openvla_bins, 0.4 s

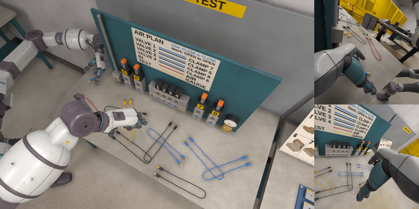R -112 91 784, 3 47 88, 95 -30 13, 83, tips 21 -14 152, 22 125 154, 8 54 93. L -455 -196 1376, -60 74 30, -67 -68 31, 79, tips 22 10 153, 22 -124 154, 9 -55 93. Base. Camera 1949, -3 -47 -88

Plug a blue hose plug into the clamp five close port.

128 128 128 128 128 128 179 128 128 128 128 128 128 128 128 128 128 130 127 148 156 115 115 127 116 128 127 137 128 128 128 128 128 128 128
